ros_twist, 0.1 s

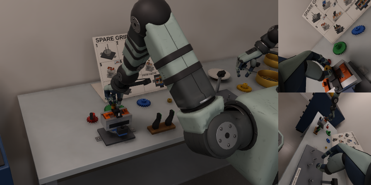R 430 -282 1018, 0 -1 -100, 42 91 -1, 10, tips 12 23 104, 12 56 105, 5 37 62, -8 34 55. L 519 258 945, 0 -1 -100, -99 -15 1, 14, tips 14 -26 104, 20 -50 105, 5 -55 104, -8 -34 50. Base. Camera -291 611 1520, 75 -42 -51, -46 -89 6

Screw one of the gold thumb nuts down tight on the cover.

right_twist: {linear: {x: 0.000, y: 0.000, z: 0.000}, angular: {x: 0.00, y: 0.00, z: 0.00}}
right_gripper: {position: 0.010}
right_thumb: {thumb_x: 0.000, thumb_y: 0.000, thumb_z: 0.000}
right_index: {index_x: 0.000, index_y: 0.000, index_z: 0.000}
right_middle: {middle_x: 0.000, middle_y: 0.000, middle_z: 0.000}
right_ring: {ring_x: 0.000, ring_y: 0.000, ring_z: 0.000}
left_twist: {linear: {x: -0.005, y: 0.002, z: 0.005}, angular: {x: 0.00, y: -0.01, z: -1.98}}
left_gripper: {position: 0.000}
left_thumb: {thumb_x: 0.000, thumb_y: 0.000, thumb_z: 0.000}
left_index: {index_x: 0.000, index_y: 0.000, index_z: 0.000}
left_middle: {middle_x: 0.000, middle_y: 0.000, middle_z: 0.000}
left_ring: {ring_x: 0.000, ring_y: 0.000, ring_z: 0.000}
cmd_vel: {linear: {x: 0.000, y: 0.000}, angular: {z: 0.00}}
